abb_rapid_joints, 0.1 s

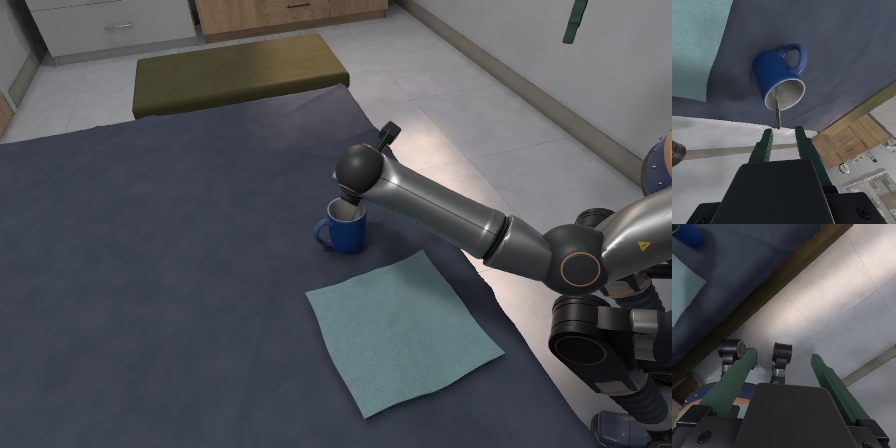R joints 114 39 -84 110 -65 103 -105, 358 -139 348, 1 0 -100, 0 -100 0, 80. L joints 50 28 -17 59 73 -84 90, 615 236 150, 32 -65 -69, 94 9 34, 32. Torso joints 63. Camera 327 816 657, 38 -63 -68, -88 -48 -4
T_ROB_R: MoveAbsJ [114.3,38.9,-83.6,110.2,-64.7,102.9,-104.7], vmax, fine, tool0;
T_ROB_R: g_MoveTo 80.0;
T_ROB_L: MoveAbsJ [50.2,28.0,-16.5,59.2,72.8,-84.1,90.1], vmax, fine, tool0;
T_ROB_L: g_MoveTo 32.2;
Set_torso [62.7];

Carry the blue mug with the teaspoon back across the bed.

T_ROB_L: MoveAbsJ [53.3,28.9,-19.9,59.3,70.5,-87.4,85.8], vmax, fine, tool0;
